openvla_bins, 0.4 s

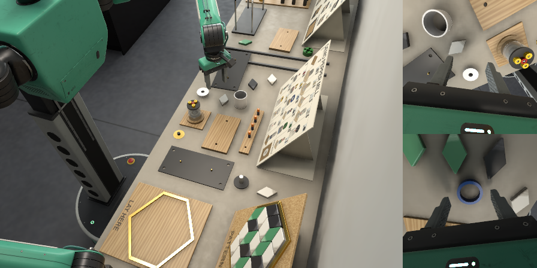R -235 435 881, 9 64 77, -100 4 9, 72. L 58 -199 1259, 9 64 76, -88 41 -24, 59. Base. Camera 975, -10 -64 -77

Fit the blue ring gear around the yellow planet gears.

129 127 129 128 128 128 168 129 128 129 128 128 128 138 128 128 128
